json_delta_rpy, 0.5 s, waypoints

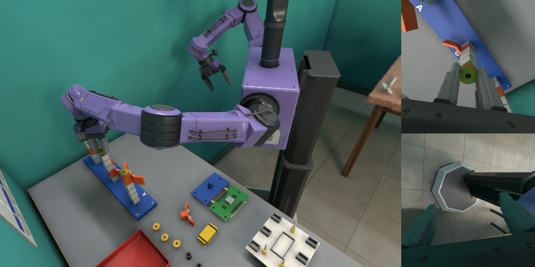R 254 -222 192, -49 -1 -87, -86 16 48, 94. L 603 295 189, 0 0 -100, 98 20 0, 27. Base. Camera 86 804 758, 21 -74 -64, -97 -22 -6

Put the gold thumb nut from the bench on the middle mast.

{"right": {"position": {"x": 1.0, "y": -0.4, "z": -0.4}, "rotation": {"roll": 0.0, "pitch": 0.1, "yaw": 0.0}}, "left": {"position": {"x": 2.0, "y": -1.4, "z": -1.3}, "rotation": {"roll": 0.0, "pitch": 0.1, "yaw": -75.3}, "grip": 0.18}}
